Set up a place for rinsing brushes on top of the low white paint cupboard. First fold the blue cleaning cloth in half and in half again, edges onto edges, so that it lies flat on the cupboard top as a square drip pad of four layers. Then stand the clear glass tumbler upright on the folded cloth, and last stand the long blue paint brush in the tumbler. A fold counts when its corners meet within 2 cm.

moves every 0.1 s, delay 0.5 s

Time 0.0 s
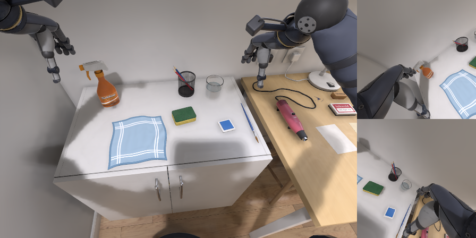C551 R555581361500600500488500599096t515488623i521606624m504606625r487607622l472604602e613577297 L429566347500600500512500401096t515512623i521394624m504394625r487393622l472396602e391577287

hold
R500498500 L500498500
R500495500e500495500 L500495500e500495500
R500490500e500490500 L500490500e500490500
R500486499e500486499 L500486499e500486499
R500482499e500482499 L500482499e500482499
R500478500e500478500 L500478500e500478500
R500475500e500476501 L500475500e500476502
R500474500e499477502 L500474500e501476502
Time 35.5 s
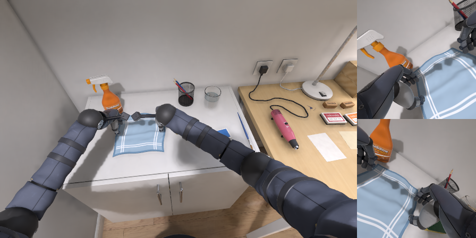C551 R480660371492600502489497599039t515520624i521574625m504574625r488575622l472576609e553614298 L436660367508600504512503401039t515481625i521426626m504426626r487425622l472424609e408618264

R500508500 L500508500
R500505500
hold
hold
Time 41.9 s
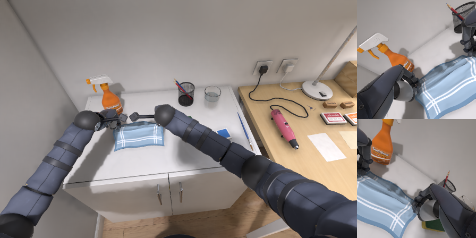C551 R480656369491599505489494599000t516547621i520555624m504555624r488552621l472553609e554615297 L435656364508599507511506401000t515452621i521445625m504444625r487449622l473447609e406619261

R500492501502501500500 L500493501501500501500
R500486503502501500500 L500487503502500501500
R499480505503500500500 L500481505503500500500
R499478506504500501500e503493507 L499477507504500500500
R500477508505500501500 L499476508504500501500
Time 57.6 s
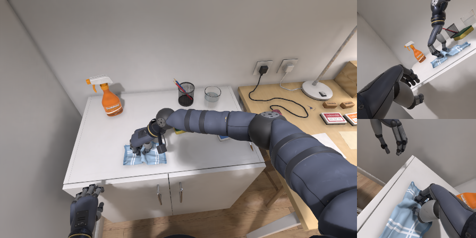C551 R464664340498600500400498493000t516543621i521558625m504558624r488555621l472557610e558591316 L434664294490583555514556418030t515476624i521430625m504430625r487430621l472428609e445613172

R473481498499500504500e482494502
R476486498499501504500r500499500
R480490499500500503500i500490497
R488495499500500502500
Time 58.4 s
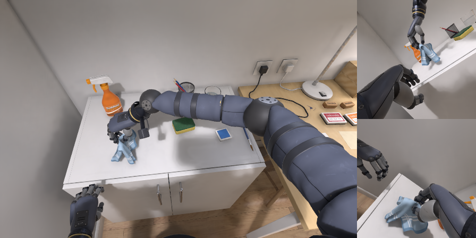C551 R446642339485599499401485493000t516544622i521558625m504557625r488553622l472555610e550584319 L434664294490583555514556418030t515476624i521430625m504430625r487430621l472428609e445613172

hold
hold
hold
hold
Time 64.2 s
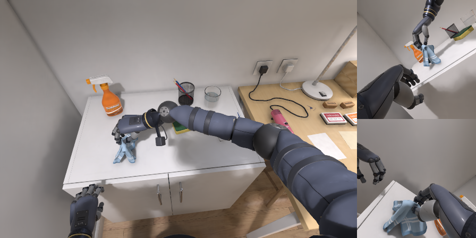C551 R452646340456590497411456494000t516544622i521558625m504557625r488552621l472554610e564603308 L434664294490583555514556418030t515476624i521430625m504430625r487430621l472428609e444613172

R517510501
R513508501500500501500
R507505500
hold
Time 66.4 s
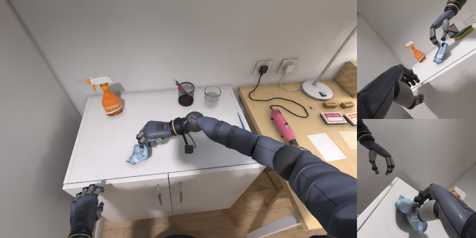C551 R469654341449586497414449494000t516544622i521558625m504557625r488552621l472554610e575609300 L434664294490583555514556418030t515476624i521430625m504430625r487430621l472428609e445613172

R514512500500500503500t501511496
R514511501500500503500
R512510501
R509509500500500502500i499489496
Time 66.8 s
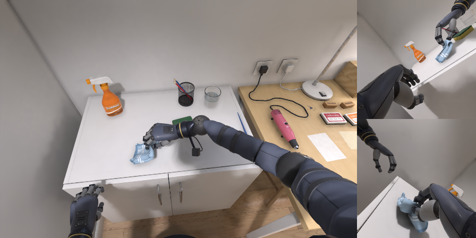C551 R475659342445584497416445494000t516544622i521558625m504557625r488552621l472554610e577612296 L434664294490583555514556418030t515476624i521430625m504430625r487430621l472428609e444613172

R505505500
R502502500
hold
hold
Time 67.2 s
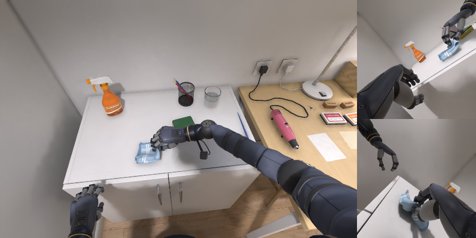C551 R480664342442581496419442495000t516544622i521558626m504557625r488552621l472554610e577615292 L434664294490583555514556418030t515476624i521430625m504430625r487430621l472428609e444613172

R502493500
R505485500500500498500e513491506
R508479501500499497500
R509474501500499495500
R510472500500500492500
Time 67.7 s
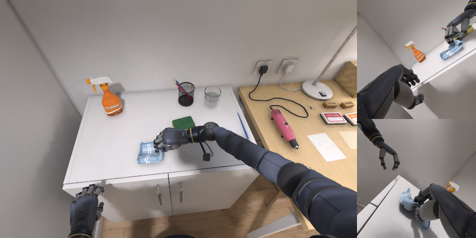C551 R482665342441581496420441495000t516544622i521558626m504557625r488552621l472554610e577616291 L434664294490583555514556418030t515476624i521430625m504430625r487430621l472428609e444613172

R511472501500500489500
R511475500500500487500
R510479500501500485500e514466520
R507484500501499483500
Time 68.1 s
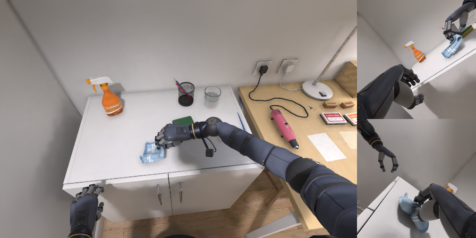C551 R485656342445583496417445494000t516544622i521558626m504557625r488552621l472554610e584611294 L434664294490583555514556418030t515476624i521430625m504430625r487430621l472428609e444613172

R505488501501500483500
R504492501501500483500
R503493500501500483500
R501494500501500483500t501511495
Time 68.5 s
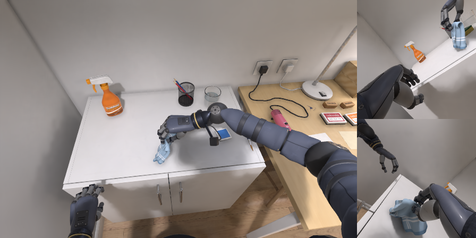C551 R490646342462593497408462494000t516544622i521558626m504557625r488552621l472554610e592598301 L434664294490583555514556418030t515476624i521430625m504430625r487430621l472428609e444613172

R501495500501500482500
R501496500501500482500
R501497500501500483500
R501498500501500483500e479482514
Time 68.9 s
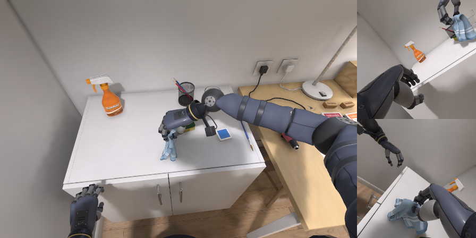C551 R493642342488599499401487493000t516544622i521558626m504557624r488552621l472554610e591586309 L434664294490583555514556418030t515476624i521430625m504430625r487430621l472428609e444613172

R501498500501500483500
R500498500501500486500
R500498500501500489500
R500499500500500494500
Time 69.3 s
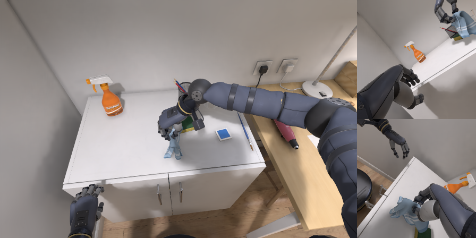C551 R495640343514599500401514493000t516544622i521558625m504556624r488552621l472554610e584579316 L434664294490583555514556418030t515476624i521430625m504430625r487430621l472428609e445613172

R500499500500500498500
hold
hold
hold
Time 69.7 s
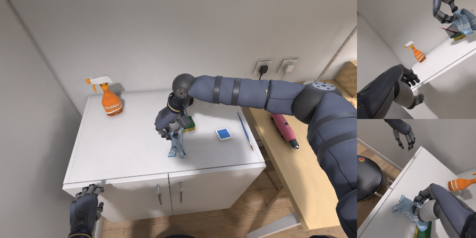C551 R496639343535594502407535494000t516544622i521558625m504556624r488552621l472554610e575573320 L434664294490583555514556418030t515476624i521430625m504430625r487430621l472428609e444613172

hold
hold
hold
hold
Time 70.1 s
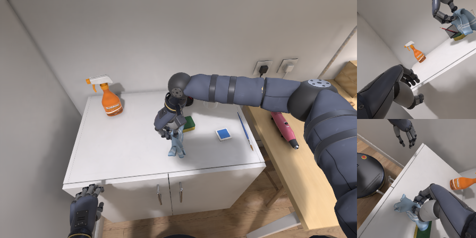C551 R496639343537593502407537494000t516544622i521558625m504556624r488552621l472554610e574572320 L434664294490583555514556418030t515476624i521430625m504430625r487430621l472428609e444613172

hold
hold
hold
hold
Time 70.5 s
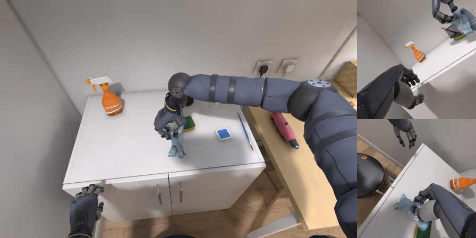C551 R496639343537593502407537494000t516544622i521558625m504556624r488552621l472554610e574572320 L434664294490583555514556418030t515476624i521430625m504430625r487430621l472428609e444613172

R497506499500500498500
R492512499500499497500
R487516498501499497500
R483515498501500497500
R479512498501500497500
R477510498
R477510498500500499500
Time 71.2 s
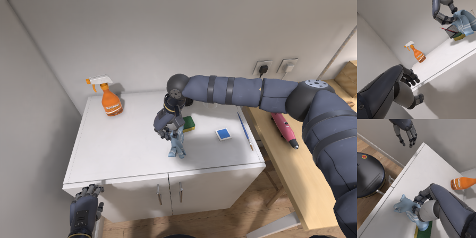C551 R495642343539592502408539493000t516544622i521558625m504556624r488552621l472554610e571574321 L434664294490583555514556418030t515476624i521430625m504430625r487430621l472428609e444613172

R477510499500500499500
R478510499500500499500e473502499
R480511498500500499500
R483509499
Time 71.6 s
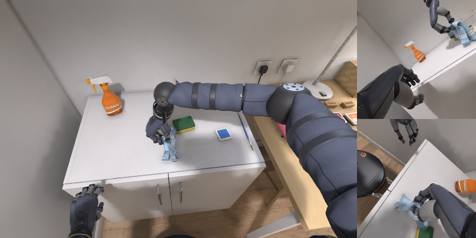C551 R486648342543590503410543494000t516544622i521558625m504556624r488552621l472554610e561577321 L434664294490583555514556418030t515476624i521430625m504430625r487430621l472428609e444613172

R487507499
R494504500501500500500
R499501500
hold
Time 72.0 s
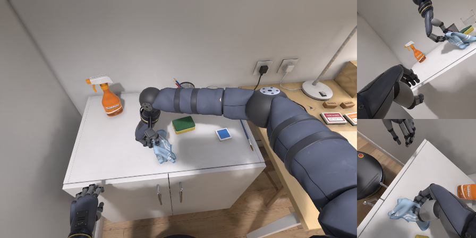C551 R477652341545590502411545494000t516544622i521558625m504556624r488552621l472554610e549579320 L434664294490583555514556418030t515476624i521430625m504430625r487430621l472428609e445613172

hold
hold
hold
hold
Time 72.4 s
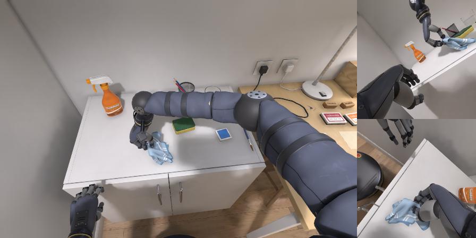C551 R473655341545589503411545494000t516544622i521558625m504556624r488552621l472554610e545580319 L434664294490583555514556418030t515476624i521430625m504430625r487430621l472428609e445613172

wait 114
R494504500
R488508499
R484510499e482510493
R483511499e481513491
R484512499e480512490
R485512499
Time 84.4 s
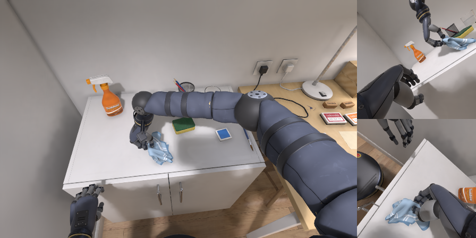C551 R473655341545589503411545494000t516544622i521558625m504556624r488552621l472554610e544580319 L434664294490583555514556418030t515476624i521430625m504430625r487430621l472428609e444613172

R487511499
R489509499
R494505500
hold
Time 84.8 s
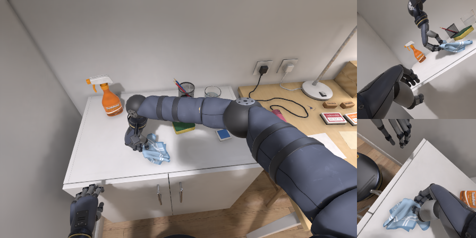C551 R466659341545589503411545494000t516544622i521558625m504556624r488552621l472554610e536585315 L434664294490583555514556418030t515476624i521430625m504430625r487430621l472428609e445613172

hold
hold
R499502499
R497504499500500499500 L500500500
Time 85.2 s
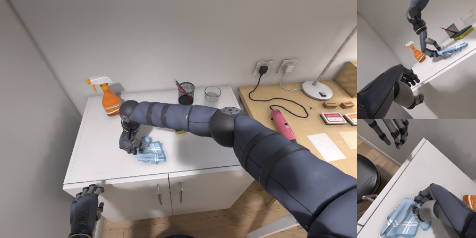C551 R461664340545589503411545494000t516544622i521558625m504556624r488552621l472554610e530587313 L434664294490583555514556418030t515476624i521430625m504430625r487430621l472428609e445614172

R496505499
R495505500500500499500
R494503500
R494501499
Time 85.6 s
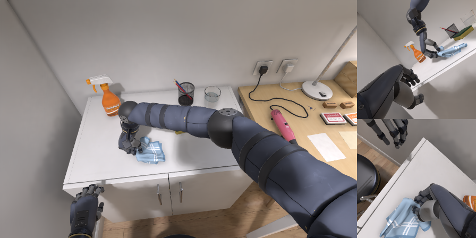C551 R461664340545589503411545494000t516544622i521558625m504556624r488552621l472554610e529587312 L434664294490583555514556418030t515476624i521430625m504430625r487430621l472428609e445614172

R496499499500500502500t500507497i500492497m500498499r500502500l500501500
R498497500500500504500t500496501i500499499m500502500r500507500l500506500
R499496501500500504500t499489502i500503500m500505501r500508500l500509500
R498496500500500504500t499488502i500504500m500505501r500508500
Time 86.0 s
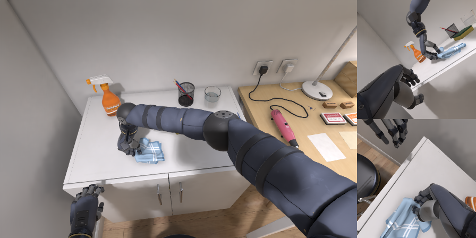C551 R459666340546589503411546494000t516544622i521558625m504556624r488552621l472554610e525588310 L434664294490583555514556418030t515476624i521430625m504430625r487430621l472428609e445614172

R498497500500500504500t499488502i500507501m500506501r500507500l501507500
R499498500499500504500t500494501i500504500
R499498500499500504500t500495500i500505500m500505500r500505500l500506500
R499497500500500504500t500498500i500502500m500503500r500503500l500503500
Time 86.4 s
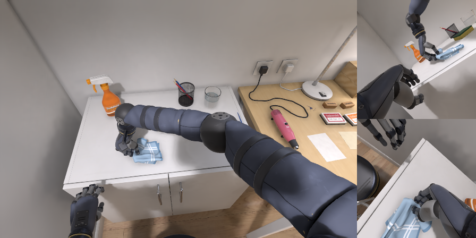C551 R457666340543590503410543494001t516542623i521558625m504557624r488556621l472558610e526588311 L434664294490583555514556418030t515476624i521430625m504430625r487430621l472428609e445614172

R496491499500500507500t500496500i500505500m500505500r500505500l500505500
R494486500499501510500i500503500m500503500r500503500l500503500
R498482500500505511500t500495500i500505500m500504500r500504500l500504500
R502479500501510510500t500497500i500503500e530496510
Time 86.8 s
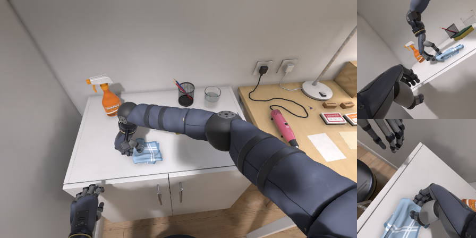C551 R456665340537593502408537493020t515529625i521564625m504564626r488565621l473567610e530589312 L434664294490583555514556418030t515476624i521430625m504430625r487430621l472428609e445614172

R509477500501516507500t500495500i500504500m500504500r500504500l500504500
R515477500502521504500t500497500
R517481499502524504500t500496500i500503500m500503500r500503500l500503500
R518486499502525504500i500503500m500503500r500503500l500503500
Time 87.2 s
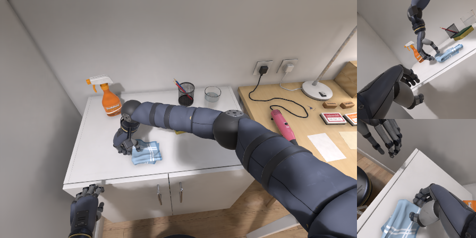C551 R454660340526597501404526495029t515525625i521569625m504569625r488570621l473572610e537589314 L434664294490583555514556418030t515476624i521430625m504430625r487430621l472428609e445614172

R519492499502525503500
R519495499502525503500t501498500i500502500m500502500r500502500l500502500
R520499499502525503500
R520502499502525503500t500498500i500502500m500502500r500502500l500502500
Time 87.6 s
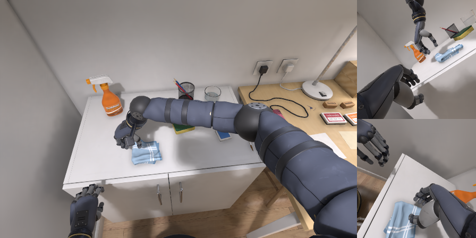C551 R458650340516599499404516521038t515520625i521573625m504573625r488574621l473576610e552586318 L434664294490583555514556418030t515476624i521430625m504430625r487430621l472428609e444613172

R520503499502525503500i500501500e515511493
R520505498502525503500e512511492
R521508498502525503500
R520509498502524503500
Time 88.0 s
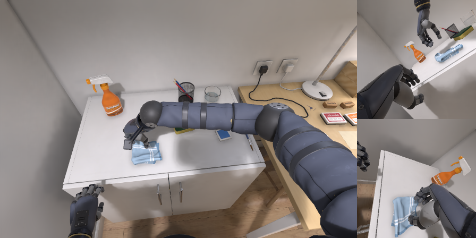C551 R466647339510599498418509556044t515518625i521576626m504576626r488577621l472579610e562589316 L434664294490583555514556418030t515476624i521430625m504430625r487430621l472428609e444613172

R517510498501521502500
R513508499501516502500
R507505499501509501500
hold
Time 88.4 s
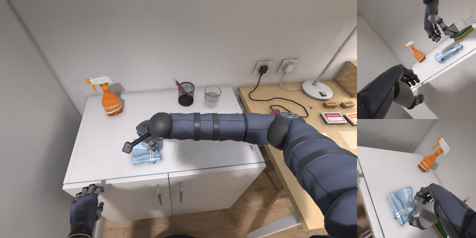C551 R475649339504600498445503583047t515516625i521578626m504578626r488578621l472580610e569595312 L434664294490583555514556418030t515476624i521430625m504430625r487430621l472428609e445613172

hold
hold
R500510497500502500500t500503500i500498500m500499500r500497500l500497500
R500519494500505500500t501508499i500496499m500498499r500495500l500495500
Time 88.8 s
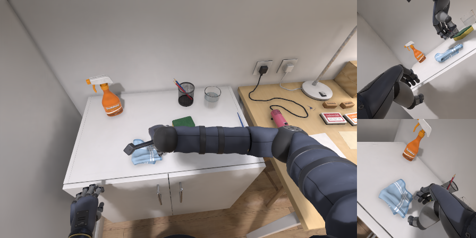C551 R482652338500600500470500595047t515516625i521578626m504578626r488578621l472580610e571601308 L434664294490583555514556418030t515476624i521430625m504430625r487430621l472428609e445614172

R499522493500506499500t500501500i500499500m500499500e493510495
R499519494500506499500t500504500i500498500m500498500
R500517496500504500500t499500500i500498500m500497500
R500515498t500502500i500499500m500499500r500499500l500499500
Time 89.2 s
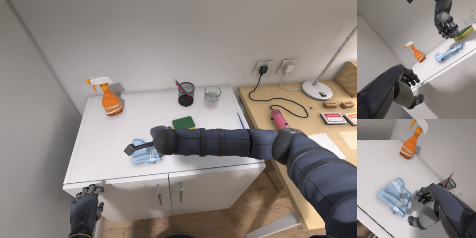C551 R482653338500600500472500596047t515516625i521577626m504578626r488578621l472580610e570602308 L434664294490583555514556418030t515476624i521430625m504430625r487430621l472428609e445614172

R500513500t500507499i500497500m500498500
R500512499t500501500i500499500m500499500
R500507500t500504500i500497500m500498500r500495500l500495500
Rt500496500i500500501m500498500r500499500l500500499
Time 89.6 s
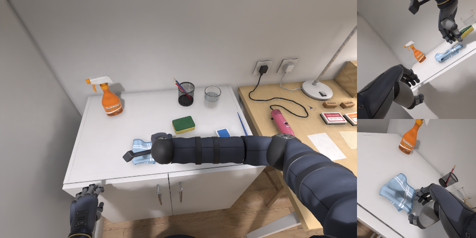C551 R482662335501600500480500598039t515521624i521575625m504576625r488574621l472576610e567606305 L434664294490583555514556418030t515476624i521430625m504430625r487430621l472428609e444613172

Ri500500501r500501500
Rt500503500i500496500m500496500r500496500l500496500
Rt500504500i500492499m500495500r500495500
Ri500492499m500495500r500495500l500495500
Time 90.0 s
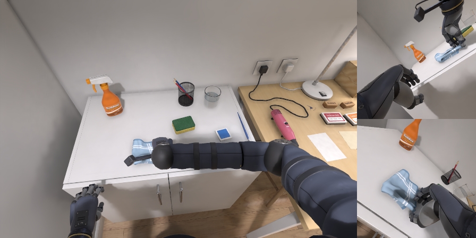C551 R482667335500600500481500598033t515525624i521572625m504574625r488573621l472575610e567607304 L434664294490583555514556418030t515476624i521430625m504430625r487430621l472428609e444613172

Rt500503500i500494500m500495500r500495500l500495500
Rt500503500i500496500m500495500r500495500l500495500
Rt500503500i500495500m500495500r500495500l500495500
Rt500504500i500495500m500495500r500495500l500495500
